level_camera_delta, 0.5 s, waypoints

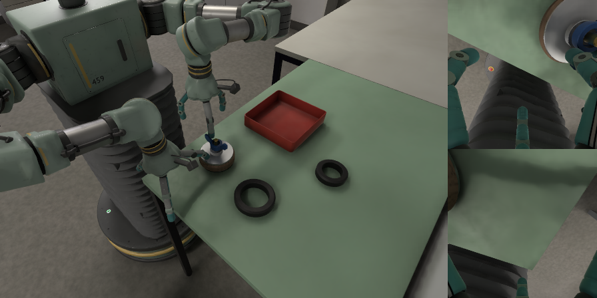R -153 569 414, 11 99 6, -81 12 -58, 142, tips 0 -110 127, 95 55 129, -95 55 129. L -70 499 590, 0 100 0, 27 0 -96, 122, tips 0 69 147, 60 -34 147, -60 -34 147. Camera 582, -2 73 68, 100 3 0

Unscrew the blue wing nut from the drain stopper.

R495513499495500509500t500508506i500500500m500500500 L512500444500500500499t500499500i501500500m500500500
